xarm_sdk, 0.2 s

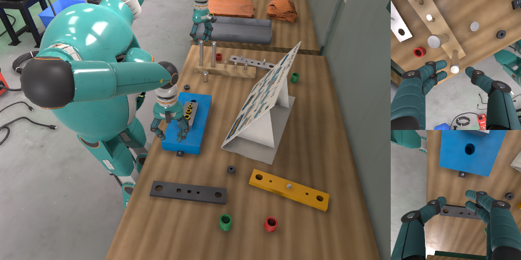R 331 -233 134, 0 0 -100, 96 27 0, 35, tips 0 -27 146, 12 25 147, -12 25 146. L 311 361 168, 0 0 -100, -57 -82 0, 34, tips 0 26 145, 12 -24 146, -12 -24 147. Base. Camera 544 -818 784, -16 69 -71, 98 21 -1
right.set_servo_cartesian([330.9, -233.1, 134.3, -180.0, 0.0, 105.5])
right.set_gripper_position(236)
right.move_thumb(0.0, -26.9, 145.9)
right.move_index(11.5, 25.5, 146.7)
right.move_middle(-11.5, 25.1, 146.4)
left.set_servo_cartesian([311.4, 361.4, 167.6, 180.0, 0.3, -35.0])
left.set_gripper_position(226)
left.move_thumb(0.0, 26.3, 145.2)
left.move_index(11.5, -24.5, 146.5)
left.move_middle(-11.5, -24.3, 146.6)
base.move(0.0, 0.0, 0.0)

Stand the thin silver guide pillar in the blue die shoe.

right.set_servo_cartesian([330.8, -233.1, 134.4, -180.0, 0.0, 105.5])
right.set_gripper_position(238)
right.move_index(11.5, 25.6, 146.6)
right.move_middle(-11.5, 25.3, 146.4)
left.set_servo_cartesian([311.4, 361.4, 150.6, 180.0, 0.2, -35.0])
left.set_gripper_position(175)
left.move_thumb(0.0, 22.3, 145.2)
left.move_index(11.5, -19.5, 146.5)
left.move_middle(-11.5, -19.3, 146.6)
base.move(0.0, 0.1, 0.0)
